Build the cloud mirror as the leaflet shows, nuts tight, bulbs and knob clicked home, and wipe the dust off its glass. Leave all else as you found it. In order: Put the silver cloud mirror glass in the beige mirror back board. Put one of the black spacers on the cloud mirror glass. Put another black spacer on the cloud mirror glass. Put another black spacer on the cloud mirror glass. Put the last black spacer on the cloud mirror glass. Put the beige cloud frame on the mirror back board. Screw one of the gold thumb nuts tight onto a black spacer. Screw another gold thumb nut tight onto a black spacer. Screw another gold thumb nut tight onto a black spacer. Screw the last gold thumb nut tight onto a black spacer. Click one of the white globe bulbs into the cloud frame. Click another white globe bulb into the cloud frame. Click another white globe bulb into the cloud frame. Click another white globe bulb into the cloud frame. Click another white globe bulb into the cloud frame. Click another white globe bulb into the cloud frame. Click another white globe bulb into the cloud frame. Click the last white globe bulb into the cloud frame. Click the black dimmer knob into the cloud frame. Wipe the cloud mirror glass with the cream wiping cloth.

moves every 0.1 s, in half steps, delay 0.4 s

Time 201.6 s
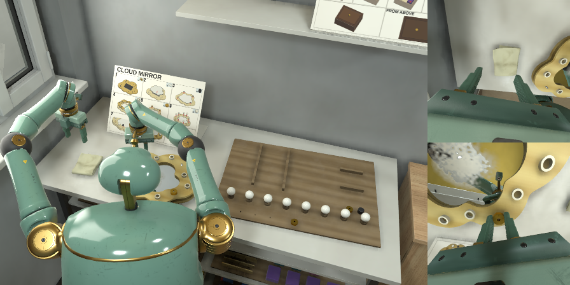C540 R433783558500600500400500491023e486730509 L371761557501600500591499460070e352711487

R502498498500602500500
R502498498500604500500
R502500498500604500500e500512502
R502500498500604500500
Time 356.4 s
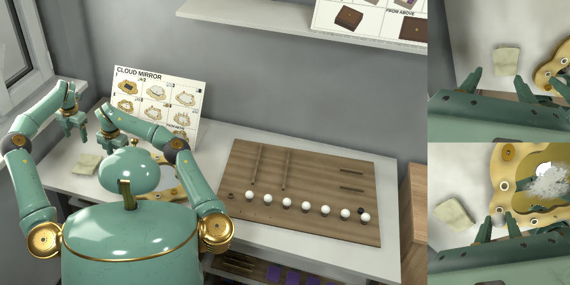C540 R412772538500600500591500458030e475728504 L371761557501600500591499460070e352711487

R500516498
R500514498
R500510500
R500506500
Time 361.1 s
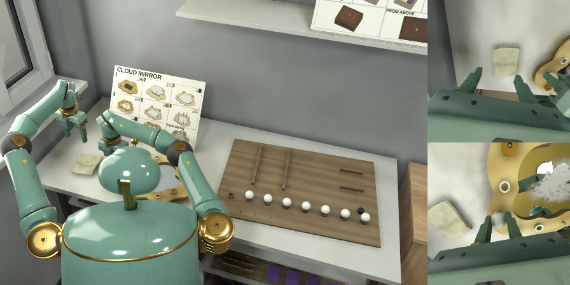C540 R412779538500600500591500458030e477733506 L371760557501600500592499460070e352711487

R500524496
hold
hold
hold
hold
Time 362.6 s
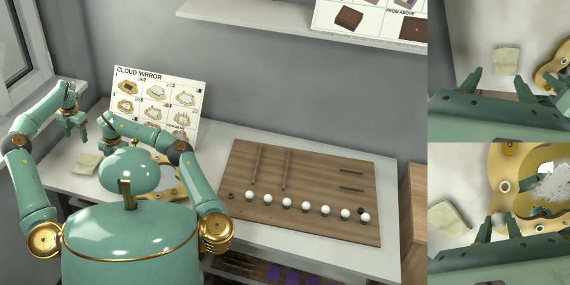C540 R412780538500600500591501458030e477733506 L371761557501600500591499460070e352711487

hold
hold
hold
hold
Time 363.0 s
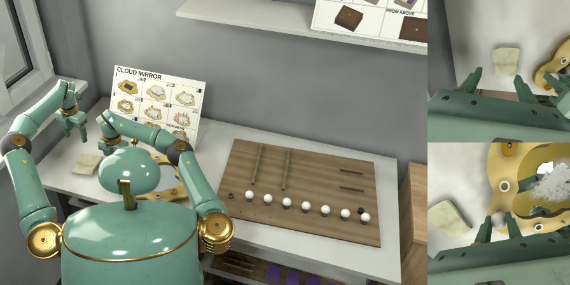C540 R412779538500600500591500458030e476732506 L371761557501600500592499460070e352711487

hold
R502500498
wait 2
R500492498
R500488498
hold
R502496498
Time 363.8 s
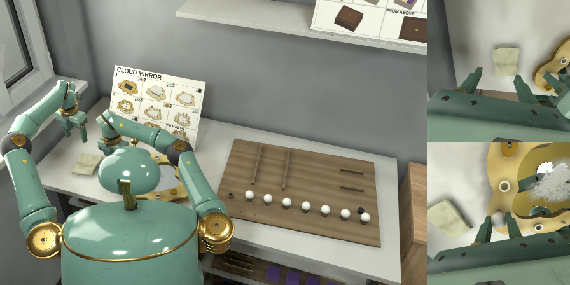C540 R412779538500600500591500458030e477732506 L371761557501600500591499460070e352711487

hold
hold
hold
R500506500
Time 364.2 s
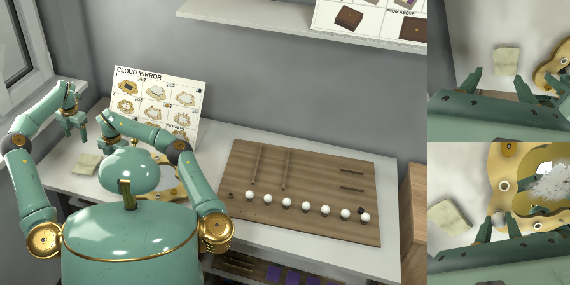C540 R412778537500600500591500458030e476731506 L371761557501600500591499460070e352711487

R500510498
R500508498
hold
hold
hold
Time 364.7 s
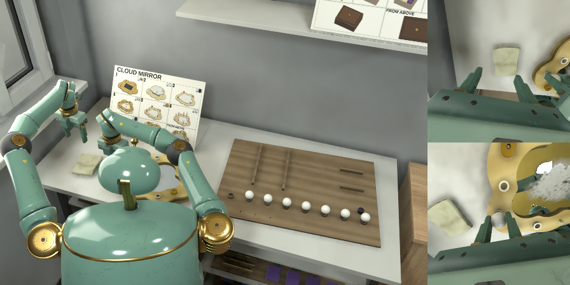C540 R412778538500600500591500458030e477732506 L371761557501600500591499460070e352711487

hold
R500500498
R500502498
hold
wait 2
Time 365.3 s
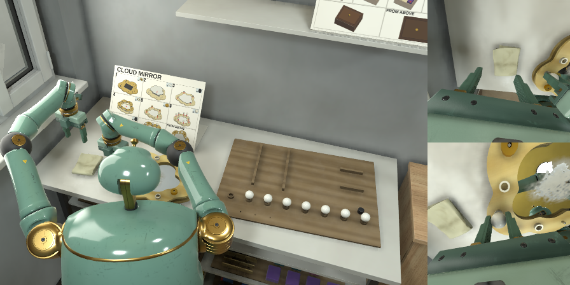C540 R412779538500600500591500458030e477732506 L371761557501600500591499460070e352711487

hold
hold
R502502498
hold
R500502498
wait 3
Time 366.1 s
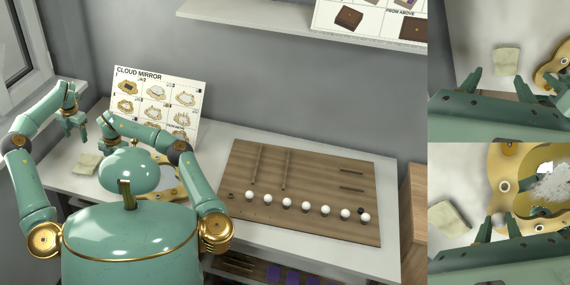C540 R412780538500600500591500458030e477733506 L371761557501600500591499460070e352711487

hold
R502502498
R502504498
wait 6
R500506498
hold
hold
hold
hold
hold
R502508498
hold
R502510498
hold
hold
hold
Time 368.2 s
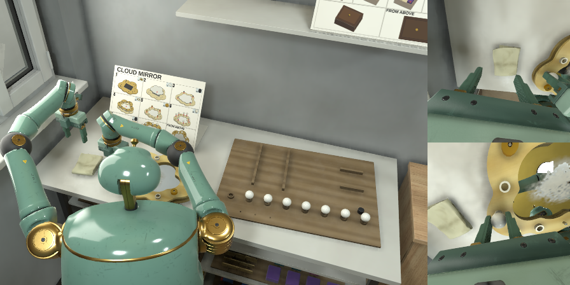C540 R412780538499600500591501458030e477733506 L371761557501600500592499460070e352711487

hold
hold
R502512498
R502514498
hold
hold
hold
hold
R502506498
R502500498
R502498498
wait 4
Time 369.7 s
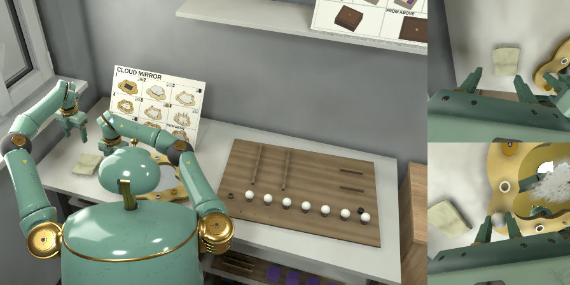C540 R412780538499600500591500458030e477733506 L371761557501600500591499460070e352711487

hold
R502496498
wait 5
R502496498500500498514
R502498498500500498513
hold
R500500498
R500492498
R500482496
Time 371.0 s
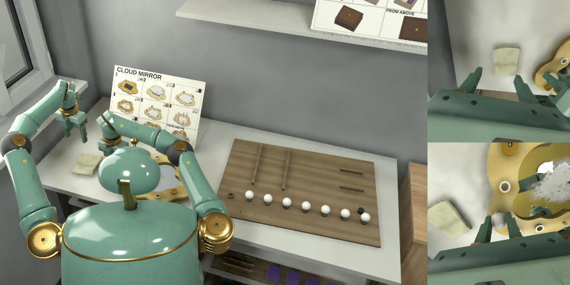C540 R412780538500600500591500458038e477733506 L371761557501600500591499460070e352711487

R500474496
R502466498
R504460498500498500500
R514458495
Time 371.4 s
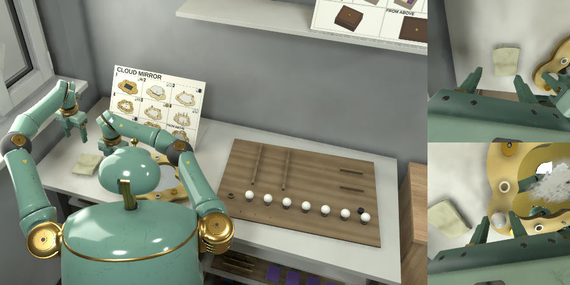C540 R412779538500600500591500458043e477732506 L371761557501600500591499460070e352711487

R547474487500498500500e560490520
R583492480
R601502479
R603502477498498500500
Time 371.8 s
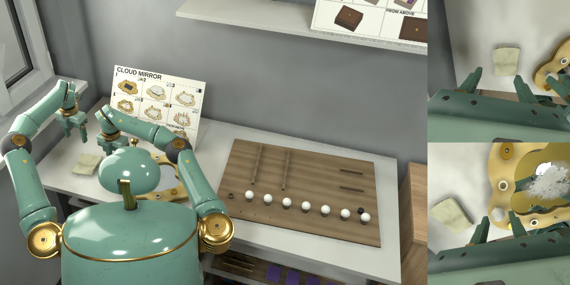C540 R412772537500600500591500459043e476728505 L371761557501600500591499460070e352711487

R601502475
R601504475498498498504
R603506475
R603504475500498498497
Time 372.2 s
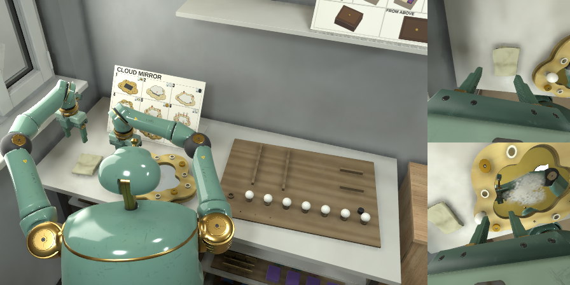C540 R427769534500600501591500459043e495727510 L371761557501600500591499460070e352711487

R600502473
R600500473498498498500
R600502473
R600504473498498500500
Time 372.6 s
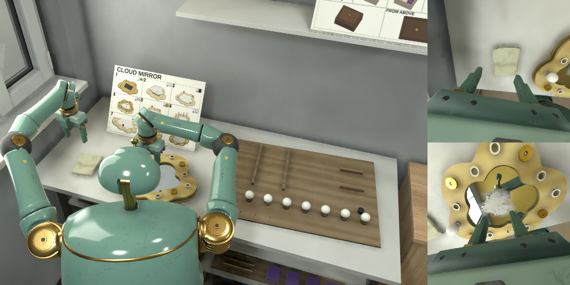C540 R449770529500600500592500461047e518728511 L371761557501600500591499460070e352711487

R600504473
R603504475500498498504
R603504475
R601502475498498498497
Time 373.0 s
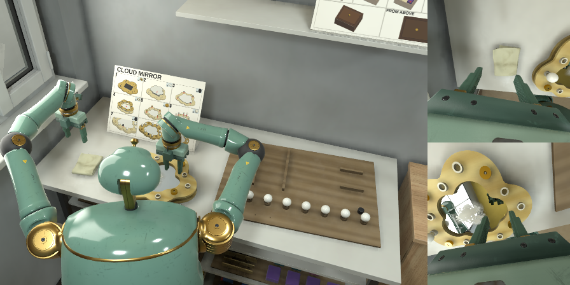C540 R474771523500600500593500462044e545730502 L371761557501600500591499460070e352711487

R601502475
R600504473
R600504473500498498500
R602502473
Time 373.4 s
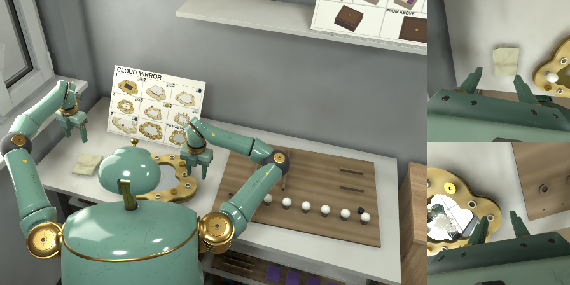C540 R493772518500600501593500463048e559732492 L371761557501600500591499460070e352711487

R600502473500498498500
R599504475498498500504
R583514480
R563528486500498498500
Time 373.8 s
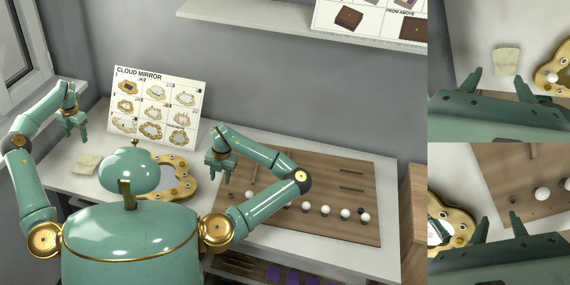C540 R515772513500600500594500465045e574735474 L371761557501600500591499460070e352711487

R534534492500500498497
R512536495500500498500
R502534498
R500528500
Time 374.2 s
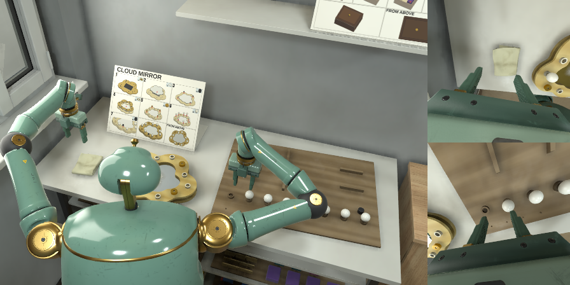C540 R535774507499600500594501466049e582741457 L371761557501600500591499460070e352711487

R500520500
R500516498
R500512498
hold
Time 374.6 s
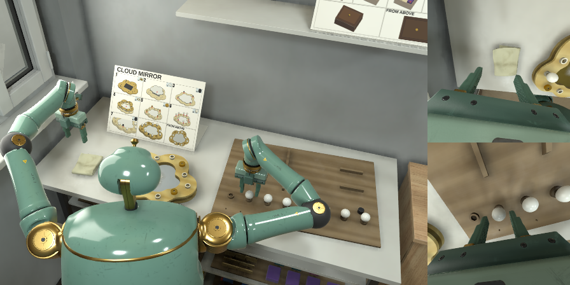C540 R539782506500600500594500467046e584744452 L371761557501600500592499460070e352711487

R500502498
hold
hold
hold
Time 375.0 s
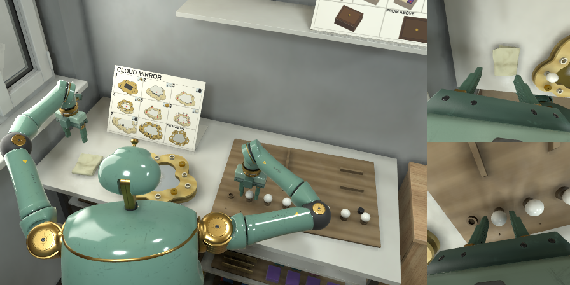C540 R539786506500600500594500466046e584745451 L371761557501600500591499460070e352711487

R502498502500500500493
R504498504500500500488
hold
hold
R500500498500500500490
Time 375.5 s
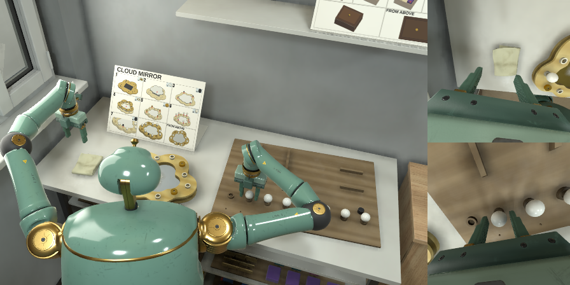C540 R539786506500600500594500466046e584745451 L371761557501600500591499460070e352711487

hold
hold
hold
hold
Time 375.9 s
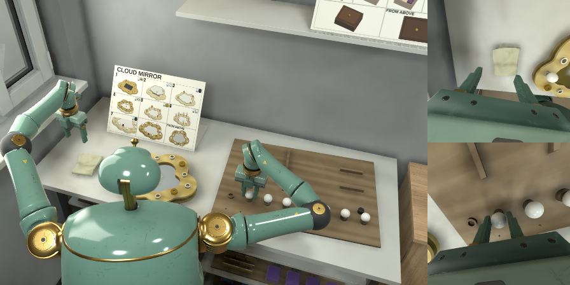C540 R540786507500600500594500466034e584745451 L371761557501600500591499460070e352711487

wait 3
R500496498
R500490498
R500484500
R500478500
R500470500
R500462498
R500456498
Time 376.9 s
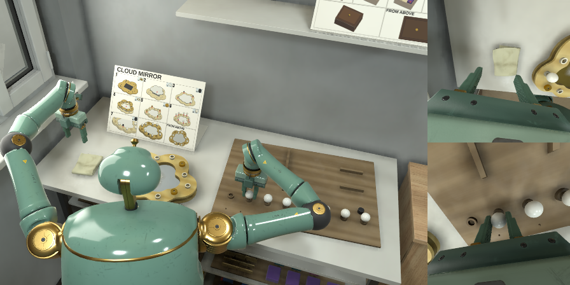C540 R540785507500600500594500467030e584745451 L371761557501600500591499460070e352711487

R496450502
R476452508
R453460515
R429478523
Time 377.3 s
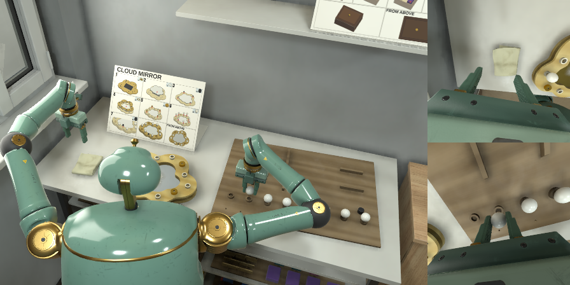C540 R540779507500600500594500466030e584744452 L371761557501600500591499460070e352711487

R416494528
R410500530e461474575
R408500530
R408498530
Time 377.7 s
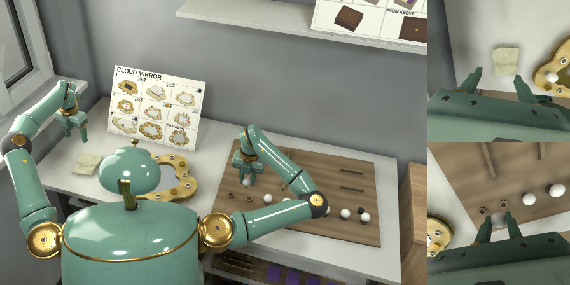C540 R535769509500600500594500466030e581739460 L371761557501600500591499460070e352711487

R408500532
R410500532
R410500530
R408500532
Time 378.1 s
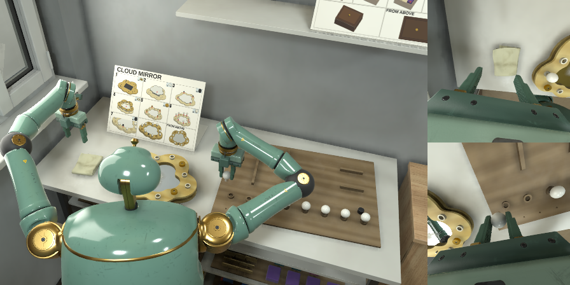C540 R516769516501600499594499466030e573734477 L371761557501600500591499460070e352711487

R408500532
R408500532
R410498530
R408498530
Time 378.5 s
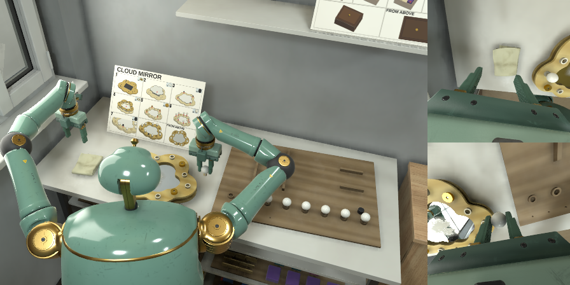C540 R496769523501600499594499466030e559731492 L371761557501600500591499460070e352711487

R408500530
R408502532
R410500532
R410500532
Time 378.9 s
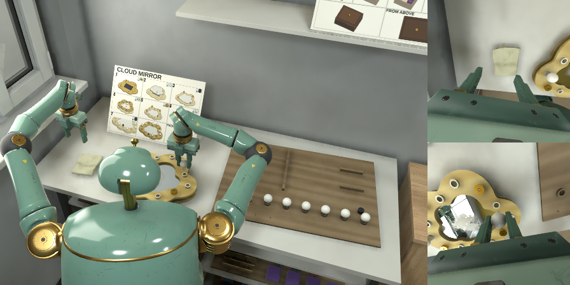C540 R476769530501600499594499467030e541730504 L371761557501600500591499460070e352711487

R412500532
R410500532
R410498532
R416498530
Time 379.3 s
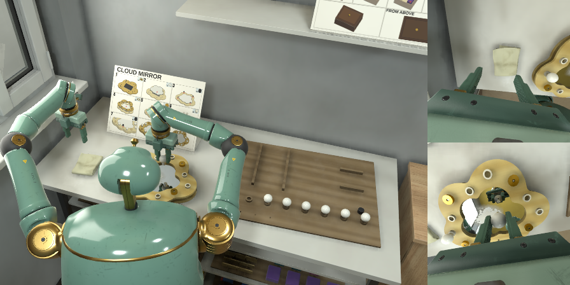C540 R453769538501600499594499467030e515728511 L371761557501600500591499460070e352711487

R424500529
R447508522
R473516512
R492514507
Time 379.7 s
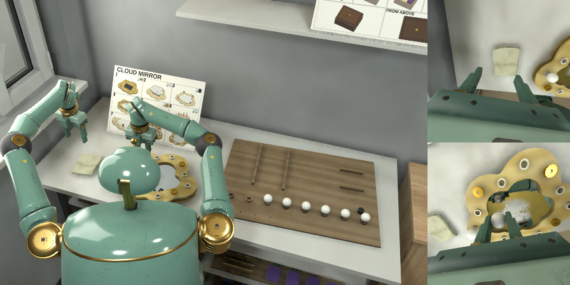C540 R436769544501600498594499466030e498727511 L371761557501600500591499460070e352711487

R498506502
hold
hold
hold
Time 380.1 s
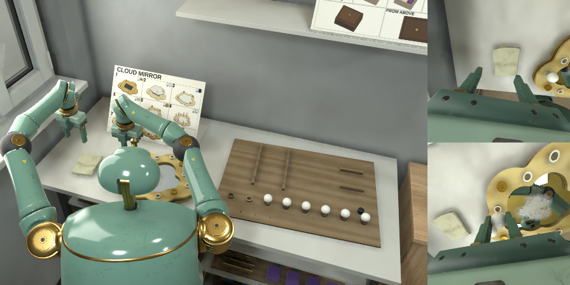C540 R424771548500600499594499467030e482729507 L371761557501600500591499460070e352711487

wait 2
R502504496
R500510494
R500514496
R500516496
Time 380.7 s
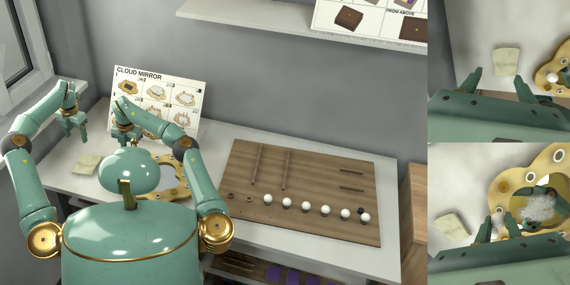C540 R423772548500600500594500467030e482729507 L371761557501600500591499460070e352711487

R502516498
R502514500
R500510500
R500508498
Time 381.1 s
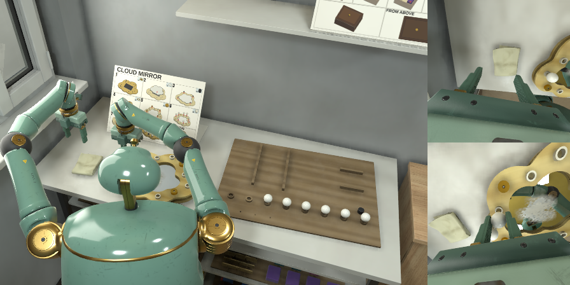C540 R423774548500600500594500467030e483730508 L371761557501600500591499460070e352711487

R500508498
R500506500
R500504500
R500500498
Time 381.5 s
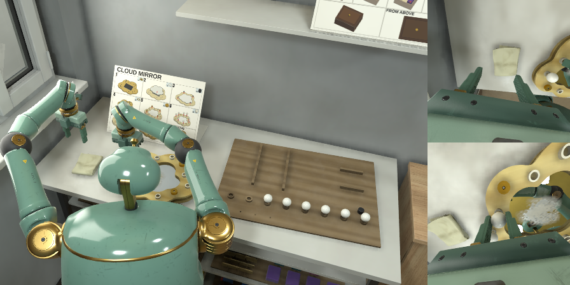C540 R424777548500600500594500467030e483732508 L371761557501600500591499460070e352711487

hold
hold
hold
hold
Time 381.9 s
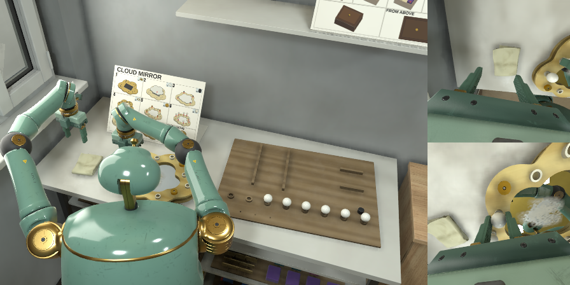C540 R423779548500600500594500466030e484733509 L371761557501600500591499460070e352711487

R502502498
R500506498
R500506500
R500508498
R500508498
R500510498
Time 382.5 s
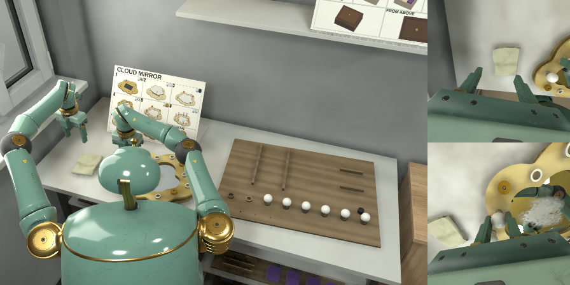C540 R424779548500600500594500467030e484733509 L371761557501600500591499460070e352711487

hold
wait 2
R500506498
R500504498
R500502498
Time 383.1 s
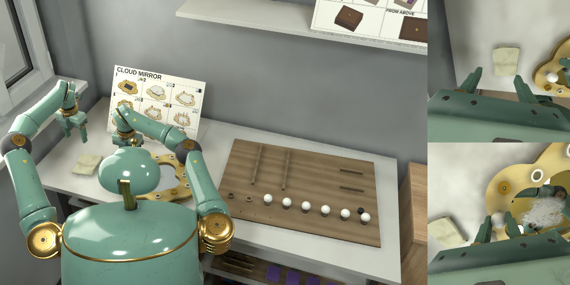C540 R423780548500600500594500466030e484733509 L371761557501600500591499460070e352711487

R500498498
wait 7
R500496498
R500494498
hold
hold
hold
R500496498500500500515
R500496498500500500512
hold
hold
R500492500
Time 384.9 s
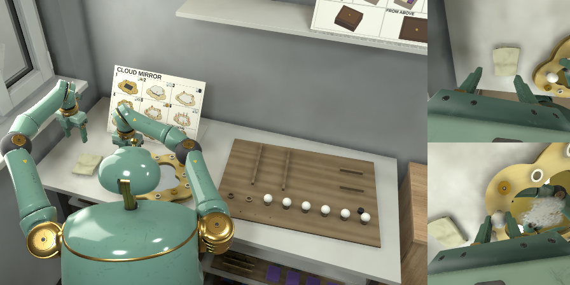C540 R423780548500600500594500466030e484733509 L371761557501600500591499460070e352711487

R500484498
R500474498
R502466498
R506460496
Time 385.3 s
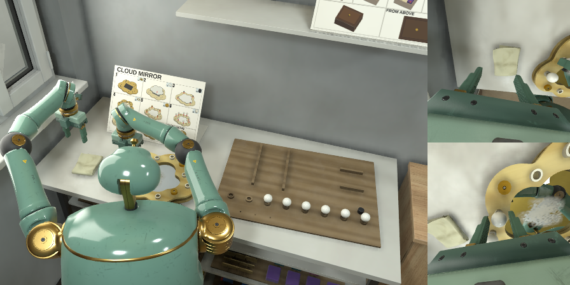C540 R423779548500600500594500466042e484733509 L371761557501600500592499460070e352711487

R514458493
R545474483
R578490473e606502525
R596500467
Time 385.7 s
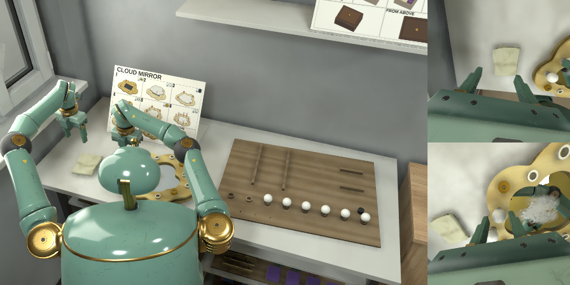C540 R423774548500600500594500466042e483730508 L371761557501600500591499460070e352711487

R600504465
R598502465 L500498498
R598502465498500498504
R598504465
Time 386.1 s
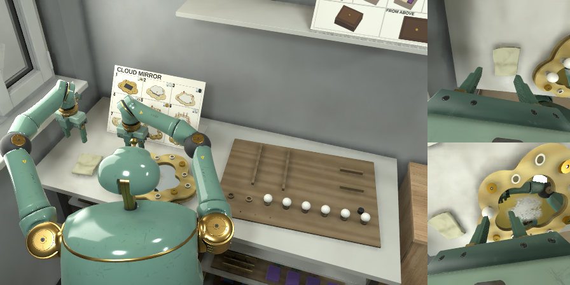C540 R433769545500600500594500467042e495727510 L371761557501600500591499460070e352711487

R598504465498500498497
R598502465
R596500465
R596502465
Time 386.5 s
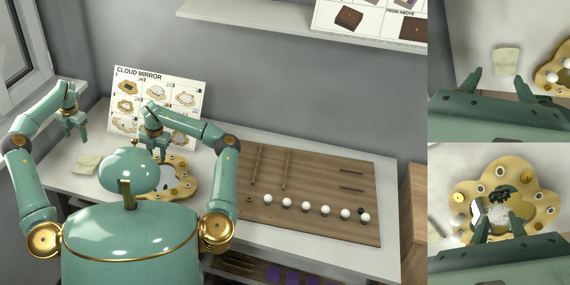C540 R454769537500600501594500466047e520729510 L371761557501600500591499460070e352711487

R598502465
R598502467
R598502467
R598504465500500500504
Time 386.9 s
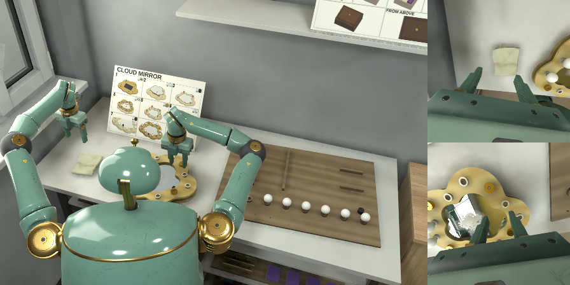C540 R478770529500600500594500466044e546731502 L371761557501600500591499460070e352711487

R598504465
R598504463
R596502463
R596504465
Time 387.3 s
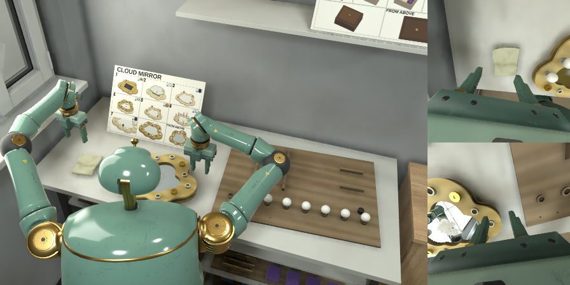C540 R496770523500600500594500466044e559732492 L371761557501600500591499460070e352711487

R596504467
R596502467
R598502465498500498503
R598502465
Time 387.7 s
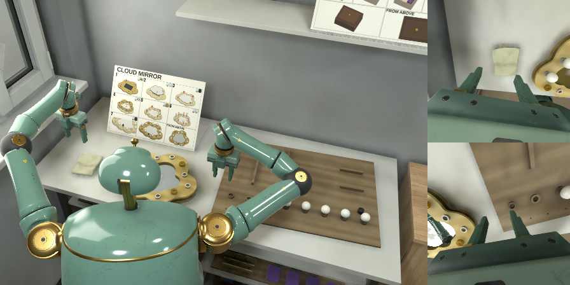C540 R517771516500600501594501467048e574735474 L371761557501600500591499460070e352711487

R594506465500500498495
R580516470
R561526478
R531534488
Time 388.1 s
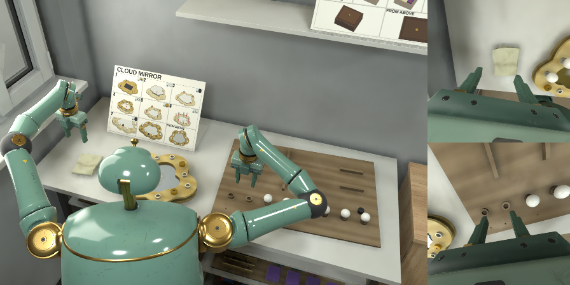C540 R538772509500600500594501467051e583741456 L371761557501600500591499460070e352711487

R510538493
R502534498
R500528498e500512494
R500522498
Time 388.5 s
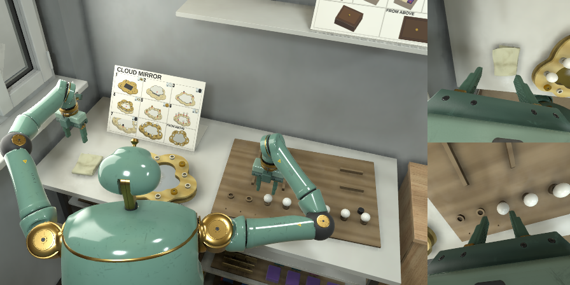C540 R555775502500600500594501467046e585747442 L371761557501600500592499460070e352711487

R500516500
R500510500
R500506498
hold
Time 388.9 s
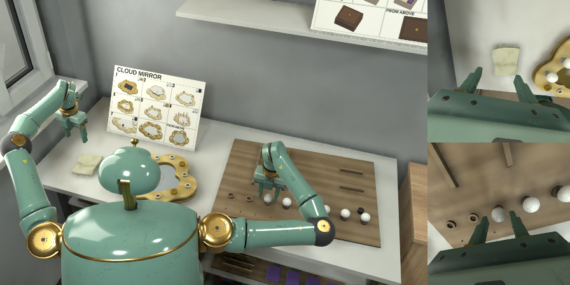C540 R556783502500600500594500467046e586749439 L371761557501600500591499460070e352711487

hold
hold
R502498502500500500493
R504498506500500500488
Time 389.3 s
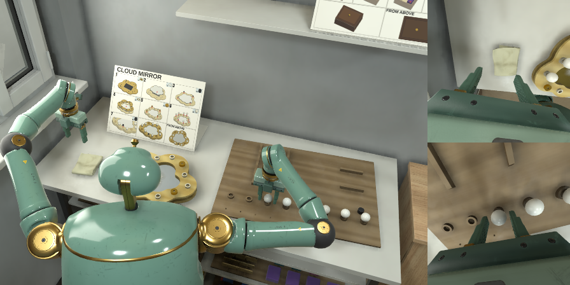C540 R556786502500600500594500467046e586750438 L371760557501600500591499460070e352711487

hold
hold
R500498498500500500490
hold
hold
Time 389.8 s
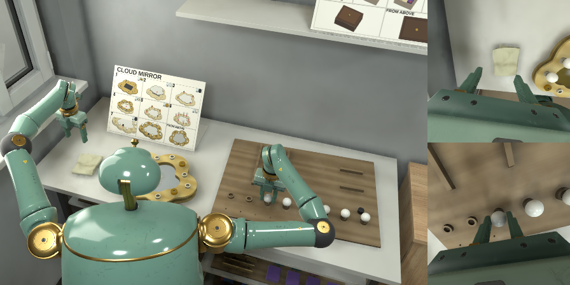C540 R557786503500600500594500466034e586750439 L371761557501600500591499460070e352711487

R500500500
hold
hold
hold
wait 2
